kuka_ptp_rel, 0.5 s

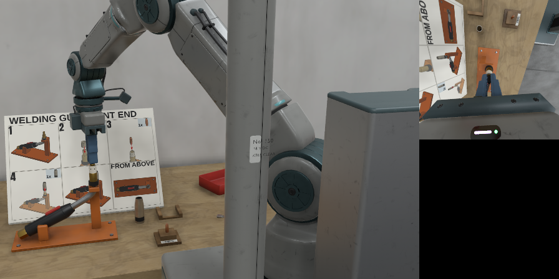R joints -45 39 -17 83 13 60 104, 546 325 1008, 0 0 -100, -98 -19 0, 7. Torso joints 555. Base. Camera -571 330 1373, 93 -25 -28, -26 -97 1

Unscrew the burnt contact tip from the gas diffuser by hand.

PTP_REL {A1 6.77, A2 -1.05, A3 10.45, A4 0.23, A5 -7.42, A6 -0.83, A7 -38.71}
GRIP(0.0)
